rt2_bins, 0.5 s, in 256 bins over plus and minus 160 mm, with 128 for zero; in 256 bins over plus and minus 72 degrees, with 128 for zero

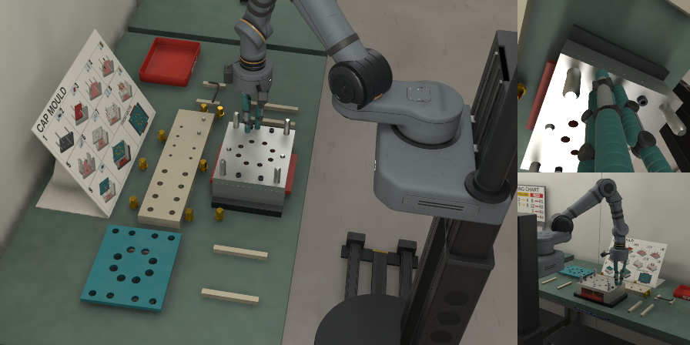R 471 -191 103, -1 -1 -100, -37 -93 1, 18. Base. Camera 275 1214 1304, 9 -71 -70, -99 -16 4

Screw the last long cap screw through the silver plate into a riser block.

0 128 128 128 129 129 229 218 128 128 128
